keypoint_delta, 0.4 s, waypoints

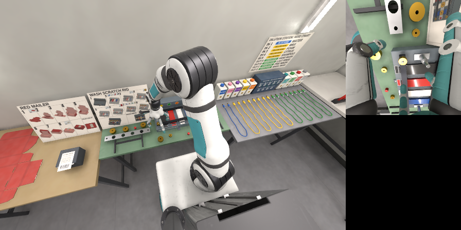R -112 723 468, -1 100 0, 71 0 71, 120, tips 0 -71 147, 112 -37 130, 39 53 146, -39 54 147, -113 -36 129. Base. Head -14 54. Camera 837, 0 81 58, 100 0 0

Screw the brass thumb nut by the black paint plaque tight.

R501504500521499522478499479t500513500i500500500m489485500r511485500l500500500 B500500500
